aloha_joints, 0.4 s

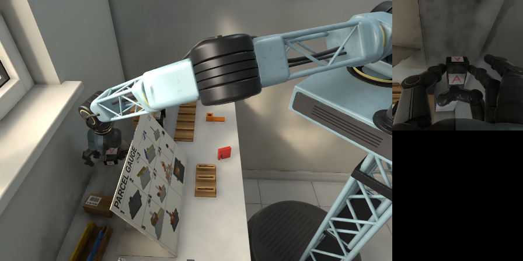R joints -79 85 -54 72 -116 -45 145, 631 611 91, 24 -4 -97, 57 81 11, 49, tips 0 -38 177, 30 67 179, 0 34 181, -30 -25 119. Torso joints 731. Base. Camera -110 814 840, 57 -48 -67, -65 -76 0
[-1.380, 1.478, -0.941, 1.255, -2.033, -0.794, 2.534, 0.32, 0.000, -0.038, 0.177, 0.030, 0.067, 0.179, 0.000, 0.034, 0.181, -0.030, -0.025, 0.119, 0.731, 0.000, 0.000, 0.000]

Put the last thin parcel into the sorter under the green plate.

[-1.380, 1.408, -0.945, 1.330, -2.059, -0.777, 2.464, 0.22, 0.000, -0.028, 0.175, 0.030, 0.067, 0.179, 0.000, 0.021, 0.179, -0.030, -0.025, 0.119, 0.730, 0.000, 0.000, 0.001]
